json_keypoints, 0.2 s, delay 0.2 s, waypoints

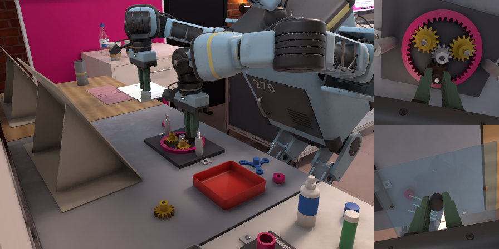R 482 -242 127, 0 0 -100, 2 -100 0, 21. L 461 10 41, 0 0 -100, 3 -100 0, 17. Base. Camera 912 724 413, -48 -79 -38, -84 54 -4
{"right": {"points": [482.2, -241.8, 247.5, 481.6, -221.0, 127.5, 482.6, -262.0, 127.4]}, "left": {"points": [461.3, 10.3, 161.0, 461.8, -8.2, 41.1, 460.7, 28.4, 41.0]}, "base": [0.0, 0.0, 0.000]}

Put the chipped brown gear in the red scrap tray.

{"right": {"points": [482.2, -241.8, 247.8, 481.5, -226.2, 127.9, 482.2, -255.9, 127.7]}, "left": {"points": [459.3, 13.4, 212.3, 460.3, -0.4, 92.4, 459.3, 26.8, 92.3]}, "base": [-0.5, 0.0, 0.000]}
